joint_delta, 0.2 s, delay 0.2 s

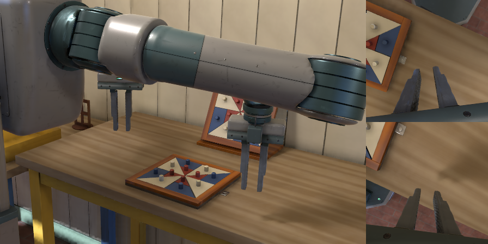R joints 69 80 -86 133 76 -81 31, 393 -405 921, 0 0 -100, 41 -91 0, 26. L joints 79 26 -90 131 -101 92 -39, 413 61 956, 0 -1 -100, -59 81 -1, 26. Torso joints 765. Base. Camera -541 -922 1423, 75 59 -31, 63 -78 3

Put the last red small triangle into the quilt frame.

L503512502508508503496500 B500500500
